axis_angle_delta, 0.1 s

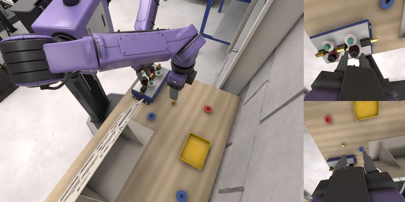R 499 -272 1064, 0 0 -100, -36 -93 0, 51. L 339 -106 927, 0 1 -100, -73 -69 0, 36. Base. Camera 461 -618 1549, -9 51 -85, 99 13 -2

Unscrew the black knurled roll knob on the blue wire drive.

right position: 0.0 0.0 0.0
left position: 0.0 0.0 -1.1
base: 0.0 0.0 0.0
